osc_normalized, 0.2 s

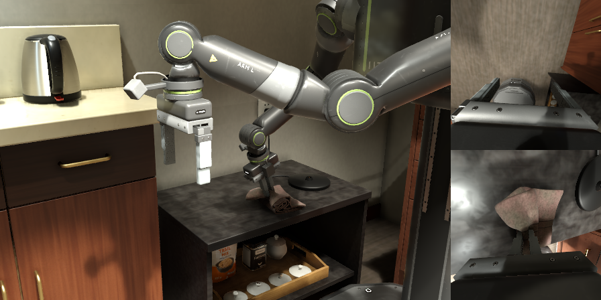R 74 -494 521, -33 0 -94, -94 -1 33, 11. L 593 -91 826, 0 0 -100, 0 -100 0, 110. Camera 939 555 1083, -53 -80 -30, -83 55 0

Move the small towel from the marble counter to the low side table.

[0.127, 0.001, -0.090, 0.000, -0.099, 0.000, 0.85, 0.000, 0.000, 0.000, 0.000, 0.000, 0.000, -1.00]
